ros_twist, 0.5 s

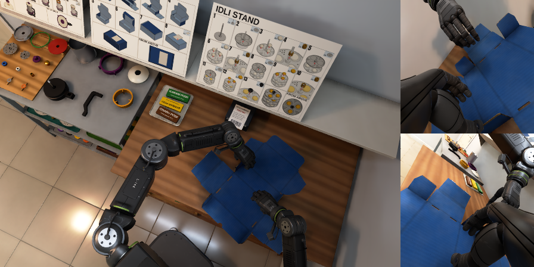R 521 -77 931, 4 16 -99, 20 97 17, 39, tips 13 14 104, 17 65 105, 3 65 105, -11 66 102, -23 68 92. L 613 83 928, 3 0 -100, -1 100 0, 39, tips 13 -14 104, 18 -66 105, 3 -66 105, -10 -66 102, -23 -68 92. Base. Camera 250 -7 2122, 27 24 -93, 67 -74 0

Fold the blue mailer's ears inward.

right_twist: {linear: {x: -0.002, y: 0.036, z: -0.054}, angular: {x: 0.00, y: 0.00, z: 0.00}}
right_gripper: {position: 0.033}
right_thumb: {thumb_x: 0.000, thumb_y: 0.007, thumb_z: 0.000}
right_index: {index_x: 0.000, index_y: -0.004, index_z: 0.000}
right_middle: {middle_x: 0.000, middle_y: -0.005, middle_z: -0.001}
right_ring: {ring_x: 0.000, ring_y: -0.010, ring_z: 0.000}
right_little: {little_x: 0.000, little_y: -0.010, little_z: 0.000}
left_twist: {linear: {x: 0.001, y: 0.003, z: -0.022}, angular: {x: 0.00, y: 0.00, z: 0.00}}
left_gripper: {position: 0.040}
left_thumb: {thumb_x: 0.000, thumb_y: 0.000, thumb_z: 0.000}
left_index: {index_x: 0.000, index_y: 0.000, index_z: 0.000}
left_middle: {middle_x: 0.000, middle_y: 0.000, middle_z: 0.000}
left_ring: {ring_x: 0.000, ring_y: 0.000, ring_z: 0.000}
left_little: {little_x: 0.000, little_y: 0.000, little_z: 0.000}
cmd_vel: {linear: {x: 0.000, y: 0.000}, angular: {z: 0.000}}
